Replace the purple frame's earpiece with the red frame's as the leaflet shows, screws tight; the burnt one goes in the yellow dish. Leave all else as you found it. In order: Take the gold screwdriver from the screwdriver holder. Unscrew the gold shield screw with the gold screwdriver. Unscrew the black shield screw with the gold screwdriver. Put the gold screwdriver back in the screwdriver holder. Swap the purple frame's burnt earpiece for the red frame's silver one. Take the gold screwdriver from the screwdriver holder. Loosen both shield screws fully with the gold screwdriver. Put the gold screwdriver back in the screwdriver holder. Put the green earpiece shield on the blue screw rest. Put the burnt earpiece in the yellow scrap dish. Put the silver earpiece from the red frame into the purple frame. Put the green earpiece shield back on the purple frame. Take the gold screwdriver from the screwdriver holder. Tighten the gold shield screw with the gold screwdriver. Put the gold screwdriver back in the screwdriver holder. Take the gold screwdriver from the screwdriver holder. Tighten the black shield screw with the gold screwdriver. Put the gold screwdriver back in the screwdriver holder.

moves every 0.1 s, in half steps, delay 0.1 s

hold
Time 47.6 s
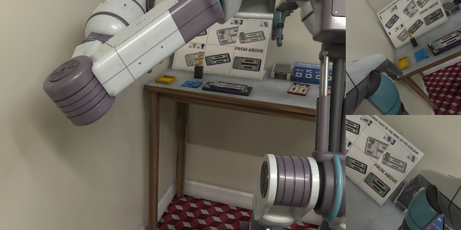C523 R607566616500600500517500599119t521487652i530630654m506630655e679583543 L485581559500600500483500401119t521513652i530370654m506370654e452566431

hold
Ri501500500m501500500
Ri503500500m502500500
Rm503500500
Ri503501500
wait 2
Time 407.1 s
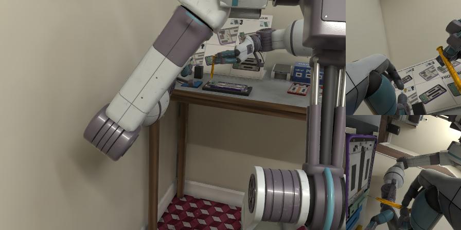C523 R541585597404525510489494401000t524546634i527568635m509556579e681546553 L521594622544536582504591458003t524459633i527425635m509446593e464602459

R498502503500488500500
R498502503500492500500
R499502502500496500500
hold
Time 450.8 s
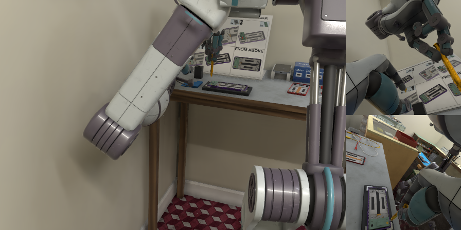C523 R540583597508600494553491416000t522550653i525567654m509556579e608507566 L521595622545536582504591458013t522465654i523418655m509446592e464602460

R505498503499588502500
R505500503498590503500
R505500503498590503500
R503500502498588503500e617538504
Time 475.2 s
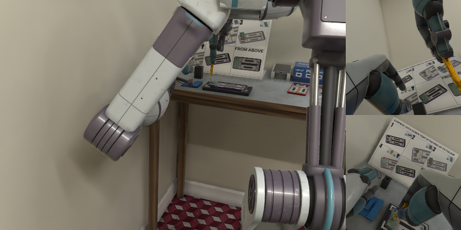C523 R542583597493599511537492592000t522550653i526567655m509556579e651511569 L521594622544536582504591458013t522465654i523418655m509446592e464603460

R493500495501588496500e392528498
R494500498501586496500e392468498
R494500501499586494500e393420496
R493498503498586496500e398420492
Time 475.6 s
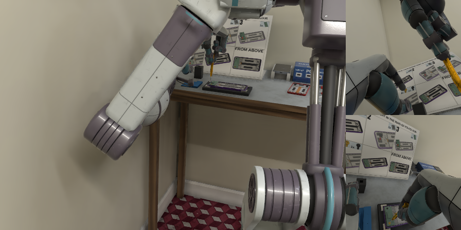C523 R541583596502599512585492552000t522550653i526567655m509556579e630514569 L521594622544536582504591458013t522465654i523418655m509446592e464602460

R493498503500586497500e412442487
R496498502498588499500e424462486
R499498504498588499500e439478486
R498498506498586499500e452494488
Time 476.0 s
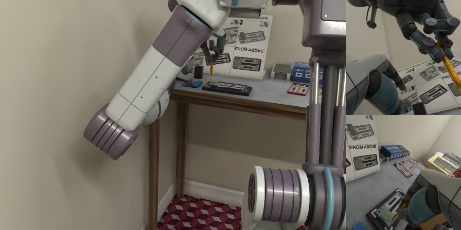C523 R540583596509599508599491490000t522550653i526567655m509556579e611501567 L521594622544536582504591458013t522465654i523418655m509446592e464602460

R497498508498586499500e467506492
R498500506497586500500e483520496
R498500506499586502500
R500498507499586502500e524550504
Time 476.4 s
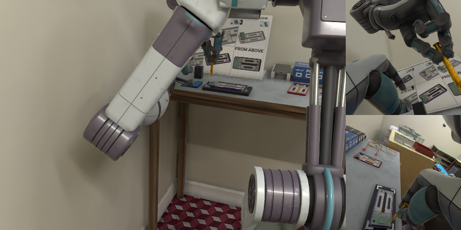C523 R540583597513599501574491433000t522550653i526567655m509556579e604502565 L521594622545536582504591458013t522465654i523418655m509446592e464602460

R504502505499586502500e545574509
R505502506497586500500t505516494i502484493
R505502506499588502500
R504500505499588502500
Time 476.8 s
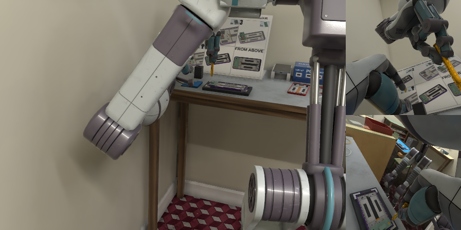C523 R540583598511599493519491402000t522550653i525566654m509556579e612514566 L521594622545536582504591458013t522465654i523418655m509446592e464602460

R505498503499586502500
R507498505499586504500
R507500505499588504500
R508500503499588504500
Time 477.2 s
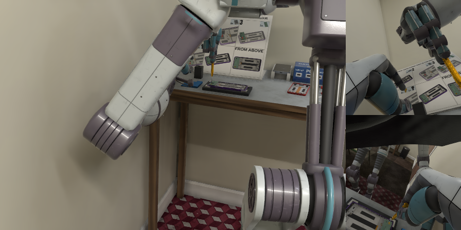C523 R541583598505599488457492410000t523549653i525566654m509556579e631517569 L521594622545536582504591458013t522465654i523418655m509446592e464602460

R506498502499588504500e632514490
R506498502499586504500
R506500499499578504500
R504496498501568506500
